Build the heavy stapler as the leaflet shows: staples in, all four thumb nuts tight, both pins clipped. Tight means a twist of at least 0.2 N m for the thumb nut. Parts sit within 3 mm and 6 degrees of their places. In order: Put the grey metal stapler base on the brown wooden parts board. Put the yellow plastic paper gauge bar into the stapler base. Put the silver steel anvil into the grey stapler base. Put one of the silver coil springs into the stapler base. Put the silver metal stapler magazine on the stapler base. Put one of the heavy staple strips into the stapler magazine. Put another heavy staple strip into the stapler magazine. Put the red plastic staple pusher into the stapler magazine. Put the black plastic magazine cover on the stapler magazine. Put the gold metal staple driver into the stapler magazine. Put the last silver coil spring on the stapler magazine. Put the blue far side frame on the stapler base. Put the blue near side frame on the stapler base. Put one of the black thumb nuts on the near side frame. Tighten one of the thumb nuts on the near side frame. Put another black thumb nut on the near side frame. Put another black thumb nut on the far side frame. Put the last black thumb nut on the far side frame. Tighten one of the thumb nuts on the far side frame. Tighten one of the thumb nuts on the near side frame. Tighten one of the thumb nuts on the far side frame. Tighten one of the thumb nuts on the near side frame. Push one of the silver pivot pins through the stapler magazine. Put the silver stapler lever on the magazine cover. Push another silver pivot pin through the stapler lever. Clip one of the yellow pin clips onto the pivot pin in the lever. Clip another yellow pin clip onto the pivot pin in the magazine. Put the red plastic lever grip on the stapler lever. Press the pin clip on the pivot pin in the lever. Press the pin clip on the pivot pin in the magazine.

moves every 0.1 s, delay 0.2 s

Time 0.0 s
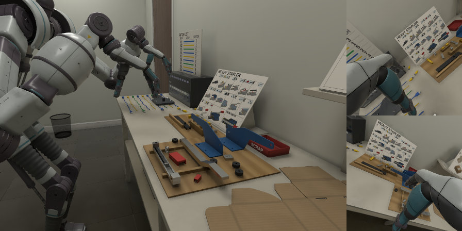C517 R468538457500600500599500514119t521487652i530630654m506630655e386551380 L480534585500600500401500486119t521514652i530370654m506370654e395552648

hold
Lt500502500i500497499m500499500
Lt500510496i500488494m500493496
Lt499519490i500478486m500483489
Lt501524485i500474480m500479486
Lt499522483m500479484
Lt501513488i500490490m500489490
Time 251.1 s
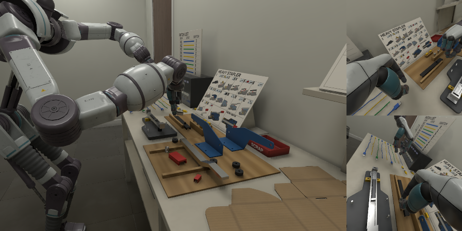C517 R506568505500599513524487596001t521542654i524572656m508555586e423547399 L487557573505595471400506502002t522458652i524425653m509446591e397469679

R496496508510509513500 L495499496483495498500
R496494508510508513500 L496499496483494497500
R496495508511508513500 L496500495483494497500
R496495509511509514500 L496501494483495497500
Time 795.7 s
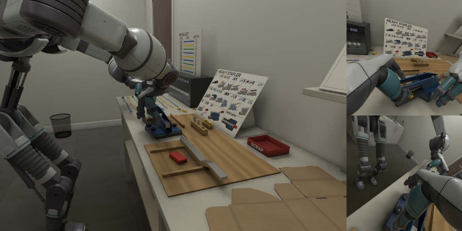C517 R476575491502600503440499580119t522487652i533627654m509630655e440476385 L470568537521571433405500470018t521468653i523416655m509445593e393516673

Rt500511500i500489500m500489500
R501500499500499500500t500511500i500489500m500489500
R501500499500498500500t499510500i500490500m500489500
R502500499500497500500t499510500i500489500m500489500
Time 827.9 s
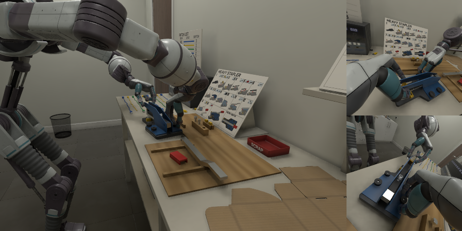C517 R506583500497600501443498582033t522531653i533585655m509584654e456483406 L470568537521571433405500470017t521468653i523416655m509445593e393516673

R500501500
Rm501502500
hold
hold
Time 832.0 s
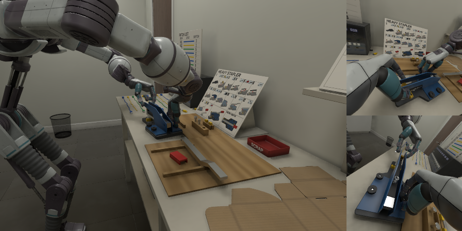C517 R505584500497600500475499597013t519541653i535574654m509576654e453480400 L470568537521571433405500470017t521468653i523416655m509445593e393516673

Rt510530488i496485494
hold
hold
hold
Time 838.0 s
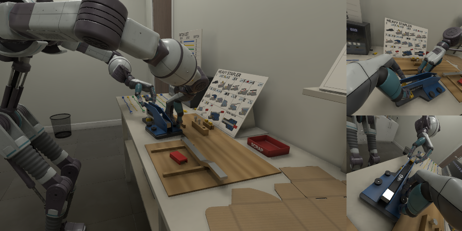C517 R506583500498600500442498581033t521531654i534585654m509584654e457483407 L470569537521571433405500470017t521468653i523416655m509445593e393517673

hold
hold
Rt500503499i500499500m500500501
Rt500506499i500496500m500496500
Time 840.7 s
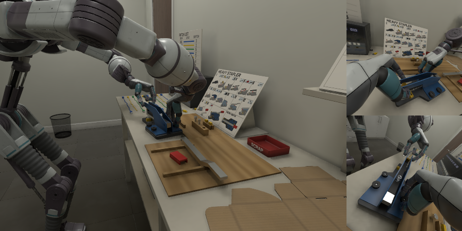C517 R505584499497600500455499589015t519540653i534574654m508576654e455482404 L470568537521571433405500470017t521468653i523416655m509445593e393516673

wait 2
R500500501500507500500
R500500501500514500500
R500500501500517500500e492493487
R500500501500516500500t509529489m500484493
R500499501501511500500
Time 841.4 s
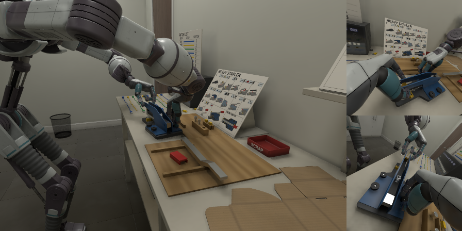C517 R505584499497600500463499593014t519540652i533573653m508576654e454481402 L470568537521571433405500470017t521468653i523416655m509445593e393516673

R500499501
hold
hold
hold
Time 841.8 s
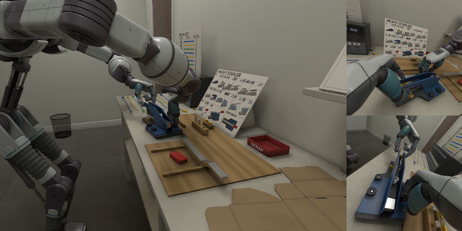C517 R505584499497600501478499597013t518541652i534573653m509576654e452480399 L470568537521571433405500470017t521468653i523416655m509445593e393516673

Rt511529489
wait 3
R500499501500507500500t512529489m499483492
R500499501499513500500
R500499501500517500500e495488493
R500499501500517500500
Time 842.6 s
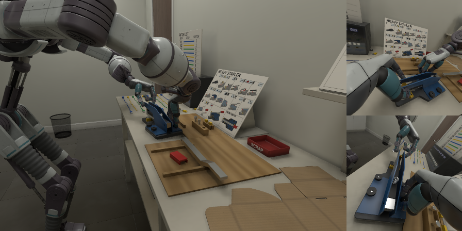C517 R505584500497600501480498598013t518541652i534573653m509576654e451480398 L470568537521571433405500470017t521468653i523416655m509445593e393516673

R501499501500511500500
hold
Rt513529489m498483492
hold
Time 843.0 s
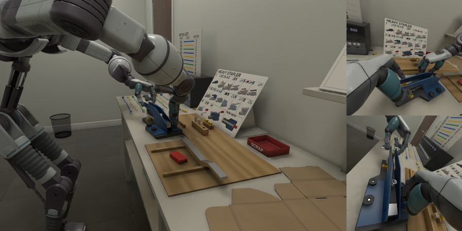C517 R505584500497600501500499600013t518541652i534572653m510576654e450476396 L470568537521571433405500470017t521468653i523416655m509445593e393516673

hold
hold
Rt514529489
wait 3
Rt508517495i499495498m499490496
Rt500502500i500499500m500499500
Rt499500500i500501500m500501500
Rt500499500
R501500500i500501500m500501500
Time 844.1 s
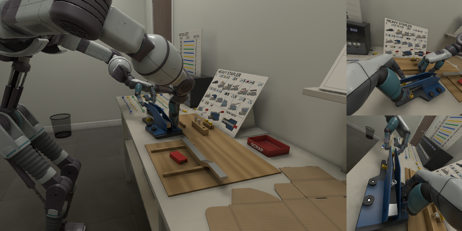C517 R505584500497600501500499600014t519540653i534572653m509576654e450476396 L470568537521571433405500470017t521468653i523416655m509445593e393516673

Rt501500500i500501500m500501500
Rt501497499i500505500m500504500
Rt502493500i500511501m500507500
Rt503492500i500513501
Rt502496501i499507501
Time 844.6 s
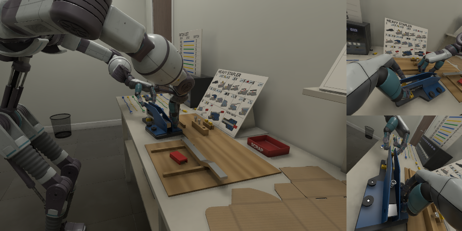C517 R505583500497600501501499600020t518537653i534575653m509579655e450475396 L470568537521571433405500470017t521468653i523416655m509445593e393516673

hold
Ri500498500
Ri500499500
hold
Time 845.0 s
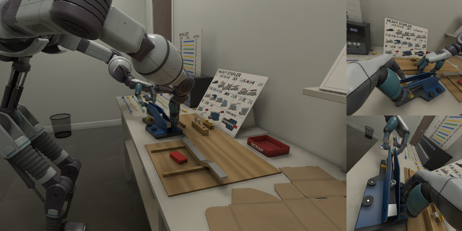C517 R505583500497600501501499600034t521531653i533585655m509585655e450475396 L470568537521571433405500470017t521468653i523416655m509445593e393516673

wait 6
R500500500500498500500
R500500500500496500500
R500500500500491500500
R500500499500487500500
R500501500500485500500
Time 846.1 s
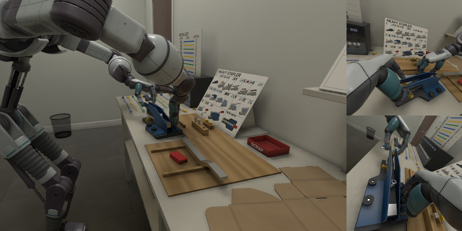C517 R505583500497600501498499600033t521531653i534585655m509585655e450476396 L470568537521571433405500470017t521468653i523416655m509445593e393516673

R501501500500484500500e507506510
R500500501500484500500
R501500500500484500500
R500500500500484500500
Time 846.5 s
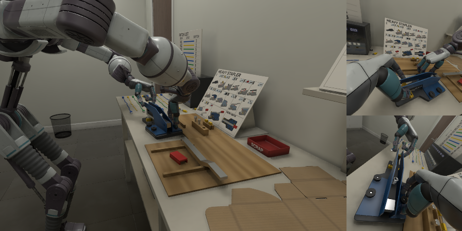C517 R505583500497600501479499598033t521531654i534585655m509585655e451480398 L470568537521571433405500470017t521468653i523416655m509445593e393516673

R501500500500484500500
R500501500499484500500e510502516
R500501500499484501500
R501500501499484500500
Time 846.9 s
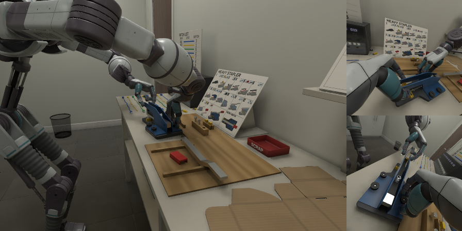C517 R505583500498600501457498590033t521531654i534585655m509585655e454482403 L470568537521571433405500470017t521468653i523416655m509445593e393516673

R500501500499485500500
R500500501499489500500
R499501500499493500500e505498509
R499501500500496500500
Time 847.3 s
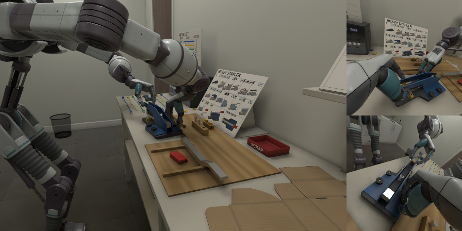C517 R506583500498600500438499579033t521531653i534585655m509584654e458483408 L470569537521571433405500470017t521468653i523416655m509445593e393516673

Rm500502500
hold
R500501500499500500500
Rm500503501
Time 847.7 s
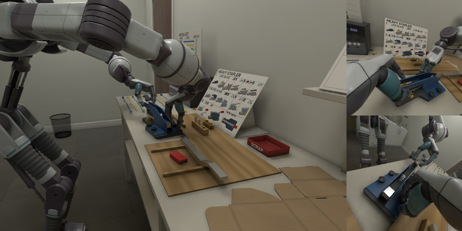C517 R505583500498600500433498574033t521531653i534585655m509583654e459483410 L470568537521571433405500470017t521468653i523416655m509445593e393516673

hold
hold
Rm501503501
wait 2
R500501501
R500500502m500503501
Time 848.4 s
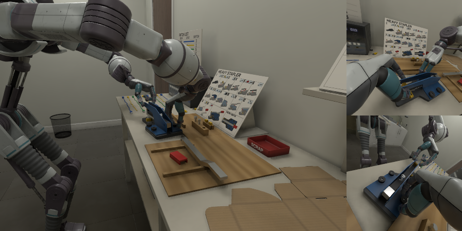C517 R506583500497600499433499574033t521531654i534585655m509584654e459483411 L470568537521571433405500470017t521468653i523416655m509445593e393516673

hold
hold
Rm500503501
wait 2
Rt500505500i500497500m500497500
Rt500506500i500495500m500495500
Rt500506500m500494500
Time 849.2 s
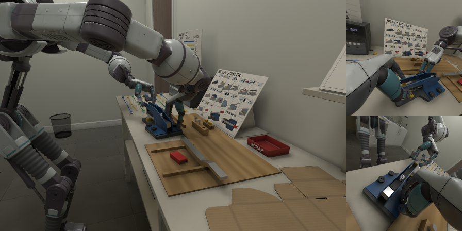C517 R506583500497600499433499574034t521531654i534585655m509585655e459483411 L470568537521571433405500470017t521468653i523416655m509445593e393516673

Rt500505500i500495500m500494500
Rt500502500i500495500m500494500
Rt500500499i500495500m500494500
Ri500495500m500494500
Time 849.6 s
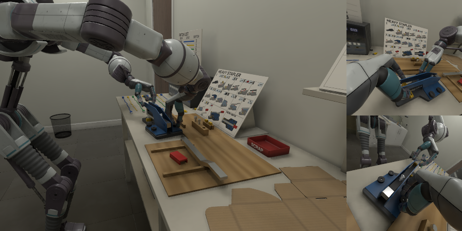C517 R505583500497600499433499574022t521537654i534580655m509579655e459483411 L470568537521571433405500470017t521468653i523416655m509445593e393516673

Rt500501500i500499500m500499500
Rt502516497i499494498m499494497
Rt503529491i498488496m499489494
Rt505538484i497482493m498483491
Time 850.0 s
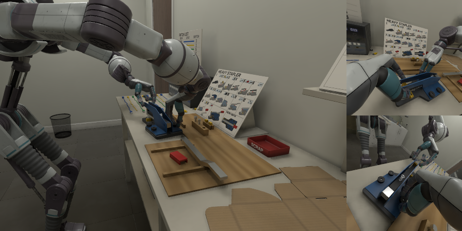C517 R505583500498600499433499574019t521536653i534576655m510574655e459483411 L470568537521571433405500470017t521468653i523416655m509445593e393516673

Rt505536485
Ri497481493m499482492
hold
Rt506535485
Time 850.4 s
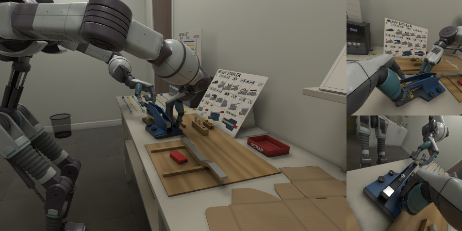C517 R506583500497600499433499574013t520541653i534575654m508574654e459483411 L470568537521571433405500470017t521468653i523416655m509445593e393516673

hold
hold
R499500500500509500500
R499500500500517500500
R499500500500521500500e490496482
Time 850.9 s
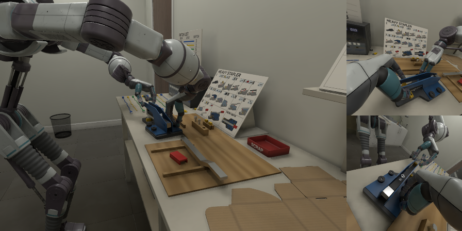C517 R506583500498600499433499574013t521540653i535574654m510574655e459483411 L470568537521571433405500470017t521468653i523416655m509445593e393516673

R500500500500521500500
R500500500500521500500
R500500500501521500500t511536485m497481490e489494482
R500500500501522500500
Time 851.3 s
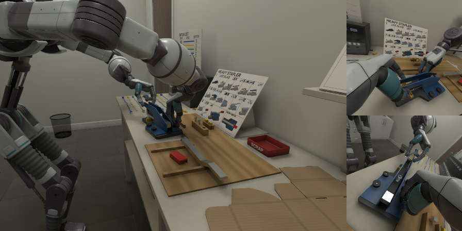C517 R505583500497600499453499588013t517540653i535573654m510575655e456482405 L470568537521571433405500470017t521468653i523416655m509445593e393516673

R501500500500522500500t515536485i496485494
R500500500500521500500e491489487
R500500500500520499500
R500499500501513499500t518535485i496484493m500484492
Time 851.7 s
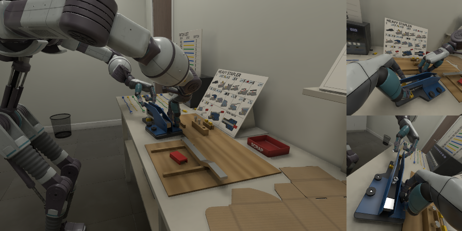C517 R505584500497600500481499598010t513542652i535572654m508572654e452479399 L470568537521571433405500470017t521468653i523416655m509445593e393516673

hold
hold
R500499501500501500500t520535486m499483492
hold
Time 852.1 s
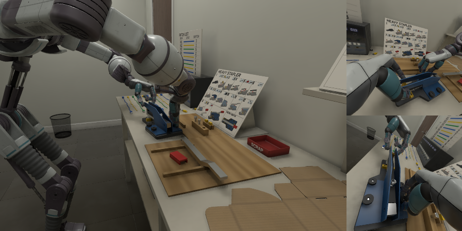C517 R505584500497600501499499600010t513542652i535572654m509573654e449477396 L470568537521571433405500470017t521468653i523416655m509445593e393516673

Rt520535486i495483493
hold
Rt521536485i495482493
hold
hold
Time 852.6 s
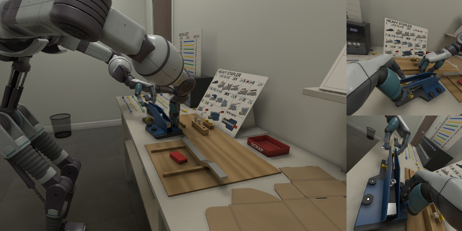C517 R506583500497600501499499600011t515541652i535573654m509573654e449477396 L470568537521571433405500470017t521468653i523416655m509445593e393516673

hold
Rt512521494i497490496m499490496
Rt501502500i500499500m500499500
Rt500499500i500501500m500501500
hold
Rt502500500i500501500m500501500
Rt502500500i500501500m500501500
Rt502497500i500505500m500505500
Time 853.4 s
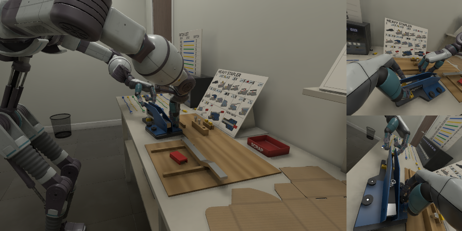C517 R506583500497600501499499600016t513538652i536574654m508574654e449476396 L470568537521571433405500470017t521468653i523416655m509445593e393516673

Rt506493500i500510500m500510500
Rt508491500i498511500
Rt506495500i498506500
Rt503498501m501502500
Rt500501501
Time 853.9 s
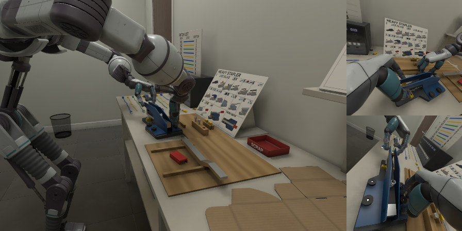C517 R505583500497600501499499600030t518532652i535583654m508583654e449476396 L470568537521571433405500470017t521468653i523416655m509445593e393516673

hold
Rt500501500
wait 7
R500498500
R500495500
R500490501
R499487502500499500500
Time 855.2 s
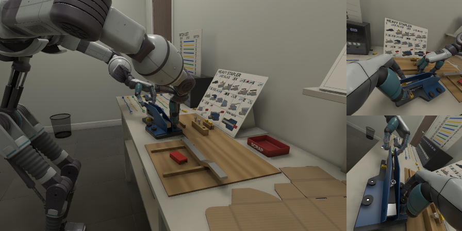C517 R505583500497600501500499600033t521531653i534585654m509585654e449476396 L470568537521571433405500470017t521468653i523416655m509445593e393516673

R498489505500493500500e503495504
R496494508500486500500
R495498511500482501500
R494500512499482501500
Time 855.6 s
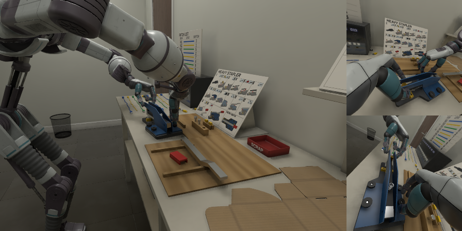C517 R505579501498600501496499600033t521531653i534585654m509585654e449474395 L470568537521571433405500470017t521468653i523416655m509445593e393516673

R494500513499482500500
R494501512500482500500e512504520
R493500512500482501500
R494499512500482501500
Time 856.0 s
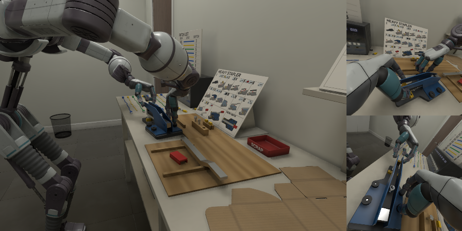C517 R503578505497600500471499596033t521531653i534585654m509585654e453478401 L470568537521571433405500470017t521468653i523416655m509445593e393516673

R493501512499481501500
R494500512499482500500
R495503510499485500500e511501519
R496506507500490500500
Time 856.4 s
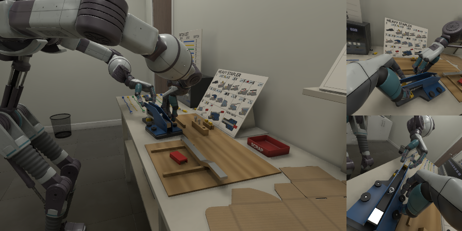C517 R500578510497600500447498585033t521531653i534585654m509585654e458480409 L470569537521571433405500470017t521468653i523416655m509445593e393516673

R498507504500494500500
R499506501
R500507499
R500506499
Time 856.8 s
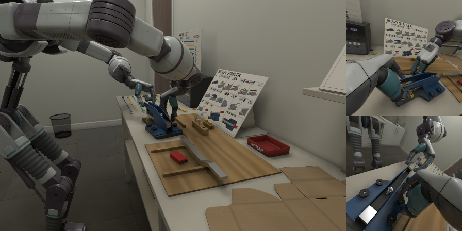C517 R499580513497600499434499575033t521531653i534585654m509585654e461481415 L470568537521571433405500470017t521468653i523416655m509445593e393517673

hold
hold
hold
hold
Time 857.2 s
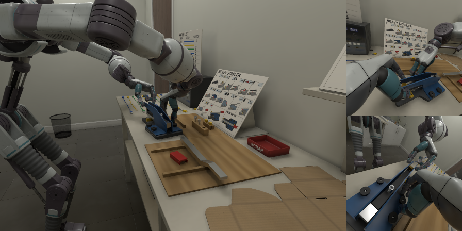C517 R499582513497600499434499575033t521531653i534585654m509585654e462482415 L470568537521571433405500470017t521468653i523416655m509445593e393517673

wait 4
R500501500
R500502500
R500503500
R500503499
hold
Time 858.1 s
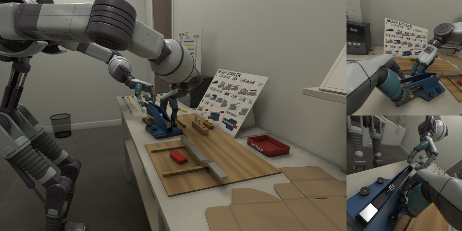C517 R499583513497600499434499575033t521531653i534585654m509585654e462483415 L470568537521571433405500470017t521468653i523416655m509445593e393517673

R500501499
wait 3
Rt500504500i500497500m500497500
Rt500505500i500496500m500495500
Rt500505500i500496500
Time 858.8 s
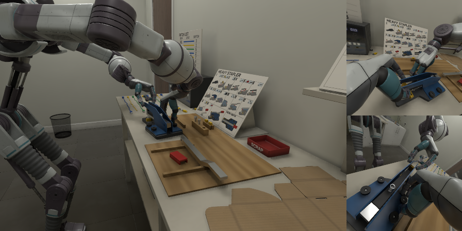C517 R499583513497600499434499575033t521531653i534585654m509585654e462483415 L470568537521571433405500470017t521468653i523416655m509445593e393517673

Rt500504500i500496500m500495500
Rt500504500i500496500m500495500
Rt500504500i500496500m500495500
Rt500499500i500496500m500495500
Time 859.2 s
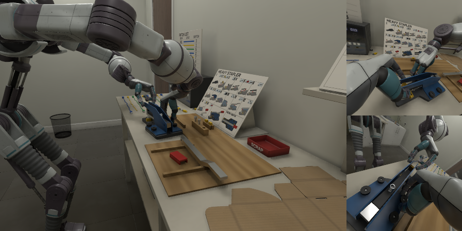C517 R499583513497600499434499575022t521537653i534580654m509579654e462483415 L470568537521571433405500470017t521468653i523416655m509445593e393517673

Ri500495500m499500500
hold
Ri500495500m500501499
Rt501508498i499498499m500495498
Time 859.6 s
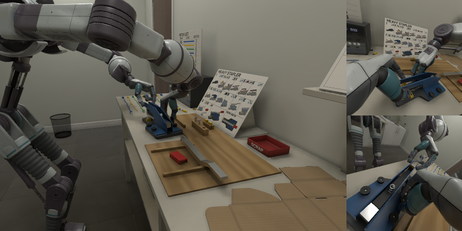C517 R498583513497600499434499575019t521536654i534575655m509577655e462483415 L470568537521571433405500470017t521468653i523416655m509445593e393517673

Rt501517495i499493497m500491496
Rm499491497
R501500500500502500500t502519495i498491497m499490497
R501500500500510500500t502522493i498490496m499489496e497496493
R501499499500518500500
